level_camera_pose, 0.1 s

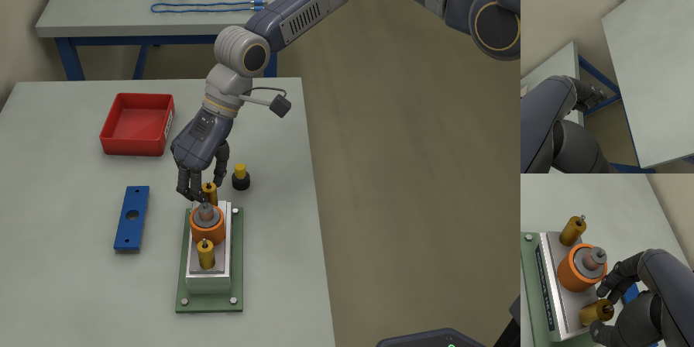R -93 642 597, 0 100 1, -65 1 -76, 26, tips 14 25 124, 24 67 125, 6 66 125, -10 40 60, -22 40 55. L 115 484 78, 0 100 0, 98 0 18, 96, tips 15 12 123, 21 -106 124, 4 -106 125, -13 -107 122, -28 -104 102. Base. Camera 760, -1 71 70, 100 1 0
R477661399500600501435501424026t500500500i500500500m500500500r500500500l500500500 L529621270500600500598500518096t500500500i500500500m500500500r500500500l500500500 B500500500

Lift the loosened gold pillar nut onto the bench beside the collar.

R477661399501600501418501443026m500501500r500500502l500500502
